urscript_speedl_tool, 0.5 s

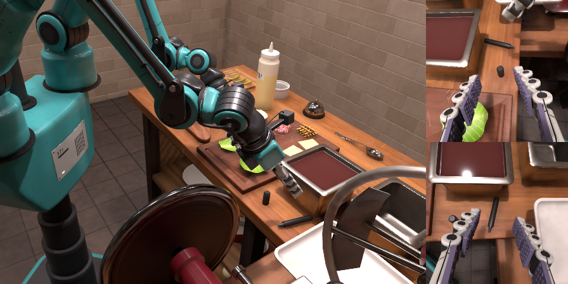R 193 527 638, 55 81 21, 36 0 -93, 50. L 123 536 778, 53 69 -50, -65 -5 -76, 50. Camera 679, 3 56 83, 100 -5 0

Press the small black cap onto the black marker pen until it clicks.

speedl(in_tool([-0.029, -0.001, 0.112, -0.01, -0.03, 0.03]), a=5) # right
rq_move(145) # right
speedl(in_tool([-0.030, 0.007, 0.103, 0.04, -0.03, 0.04]), a=5) # left
rq_move(146) # left
